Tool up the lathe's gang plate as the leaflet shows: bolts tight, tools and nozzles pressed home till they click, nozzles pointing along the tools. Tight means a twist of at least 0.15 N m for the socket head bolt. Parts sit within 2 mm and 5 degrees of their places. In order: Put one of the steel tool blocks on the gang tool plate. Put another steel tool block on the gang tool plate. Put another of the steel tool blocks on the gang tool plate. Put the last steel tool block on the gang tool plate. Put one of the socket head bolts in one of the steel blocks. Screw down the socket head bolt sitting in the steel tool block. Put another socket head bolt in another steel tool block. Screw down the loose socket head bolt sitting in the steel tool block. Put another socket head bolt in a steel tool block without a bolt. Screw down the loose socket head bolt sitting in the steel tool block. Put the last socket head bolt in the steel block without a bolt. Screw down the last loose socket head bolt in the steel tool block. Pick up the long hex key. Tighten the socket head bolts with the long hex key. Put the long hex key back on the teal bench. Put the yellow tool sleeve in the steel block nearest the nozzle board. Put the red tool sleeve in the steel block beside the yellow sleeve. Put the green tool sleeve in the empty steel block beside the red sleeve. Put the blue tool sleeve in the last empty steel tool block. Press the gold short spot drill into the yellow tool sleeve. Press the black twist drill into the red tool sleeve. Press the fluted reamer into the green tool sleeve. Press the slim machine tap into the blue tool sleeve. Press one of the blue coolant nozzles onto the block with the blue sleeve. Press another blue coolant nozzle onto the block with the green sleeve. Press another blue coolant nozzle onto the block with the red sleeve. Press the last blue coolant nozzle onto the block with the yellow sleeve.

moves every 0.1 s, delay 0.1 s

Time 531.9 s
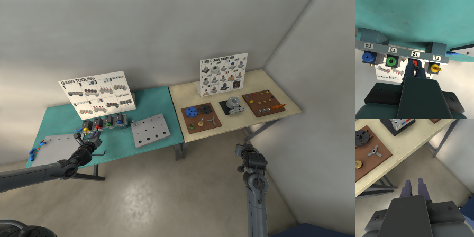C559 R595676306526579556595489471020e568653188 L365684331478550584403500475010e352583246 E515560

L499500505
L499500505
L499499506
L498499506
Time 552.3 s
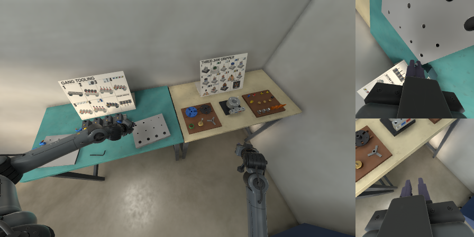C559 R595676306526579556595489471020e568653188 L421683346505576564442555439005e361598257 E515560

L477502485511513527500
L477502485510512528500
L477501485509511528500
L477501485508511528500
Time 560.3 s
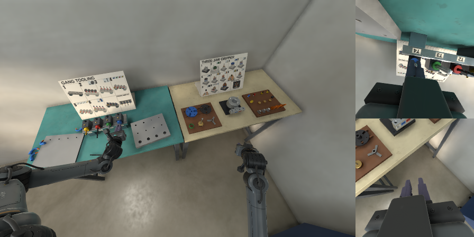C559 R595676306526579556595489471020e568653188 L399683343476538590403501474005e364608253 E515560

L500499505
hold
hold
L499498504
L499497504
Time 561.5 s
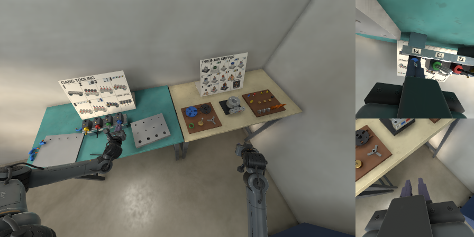C559 R595676306526579555595489471020e568653188 L399683343476537590403500475005e364608253 E515560

hold
hold
hold
L498496505
hold
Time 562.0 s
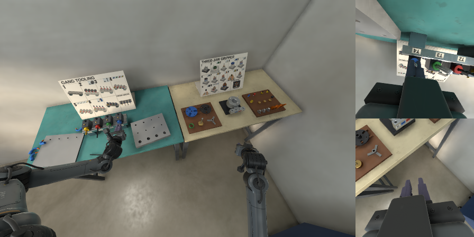C559 R595676306526579555595489471020e568653188 L399683343476537590403500475005e364608253 E515560

L498497506
hold
L498496506
L498497506501500500500
hold
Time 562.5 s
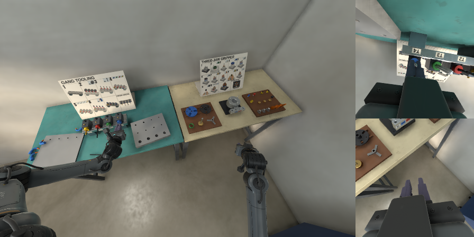C559 R595676306526579555595489471020e568653188 L399683343477537590403500475005e363607253 E515560

L498497505
hold
hold
L497497505
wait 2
L497497506
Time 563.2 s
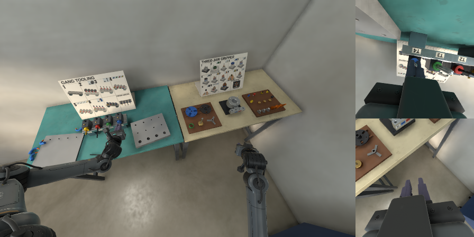C559 R595676306526579556595489471020e568653188 L399683344477538590403500475005e363607253 E515560

hold
L497496507
hold
hold
hold
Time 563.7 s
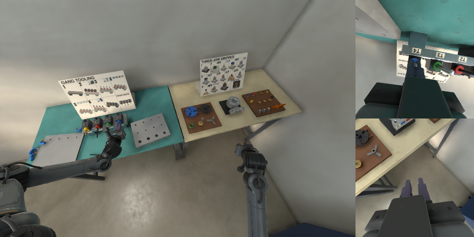C559 R595676306526579555595489471020e568653188 L399682344477538589403500475005e363606253 E515560

L498497506502501500500
L497497506501501500500
hold
L498497506
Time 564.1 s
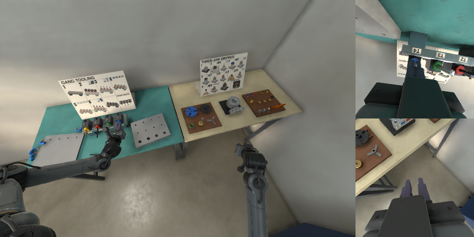C559 R595676306526579556595489471020e568653188 L399682345478539589403500476005e363606253 E515560

L498497506
L498497506
L498497506
L498497506501500500500
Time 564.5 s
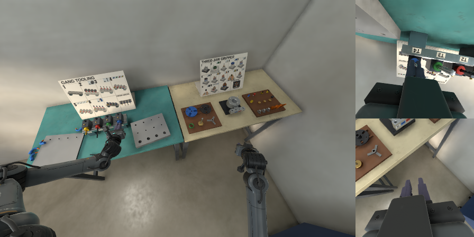C559 R595676306526579555595489471020e568653188 L398682345478539589403500476005e362605253 E515560

L498497506
L498497506
hold
L498497506
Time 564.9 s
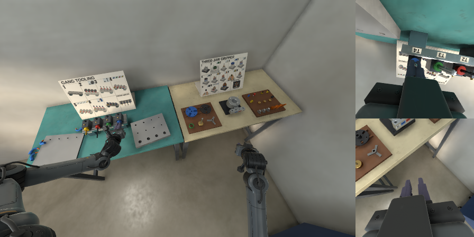C559 R595676306526579556595489471020e568653188 L398682346478540589403501476005e362605254 E515560

hold
L500498502500500500500
hold
hold
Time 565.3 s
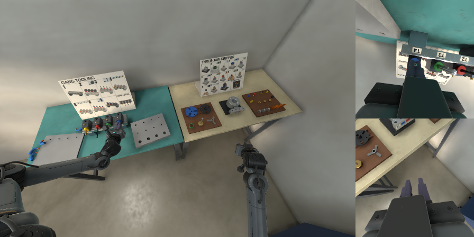C559 R595676306526579556595489471020e568653188 L398682346478541588403500475005e362605254 E515560

hold
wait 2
L499498503502500500500
L498498506504500501500
L497498508505500502500
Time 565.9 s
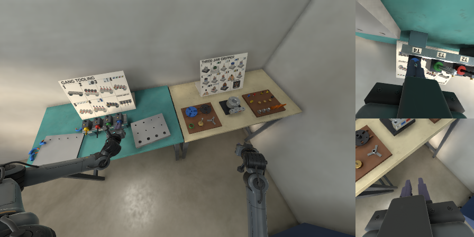C559 R595676306526579556595489471020e568653188 L398682346478541589403501475005e362605254 E515560

L500498502500500500500
hold
hold
hold
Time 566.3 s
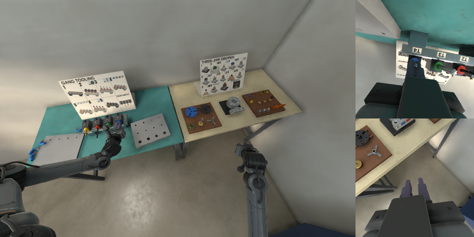C559 R595676306526579556595489471020e568653188 L398682346477541588403500475005e362605253 E515560

hold
hold
hold
L499499502501501500500
L499499503
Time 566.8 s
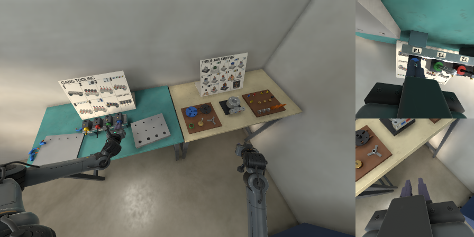C559 R595676306526579556595489471020e568653188 L398682346477541588403501475005e362605254 E515560

L499499504
hold
L499498504
hold
